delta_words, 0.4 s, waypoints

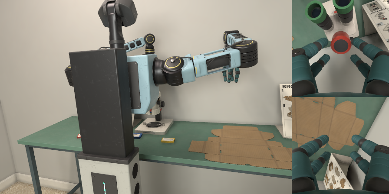R 447 163 1103, 0 100 0, 6 0 100, 40, tips 19 -28 131, 19 28 131, -19 28 131, -19 -28 131. L 27 131 1307, 0 100 1, -78 0 62, 43, tips 18 29 131, 19 -29 131, -19 -29 131, -19 29 131. Base. Camera 1262, -1 20 98, 100 7 0

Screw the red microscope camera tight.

R right 0 open 1i500500500m500500500r500500500 L left 7 up 26 away 1 tipaway 0 open 1t500500500i500499500m500500500r500500500 B500500500
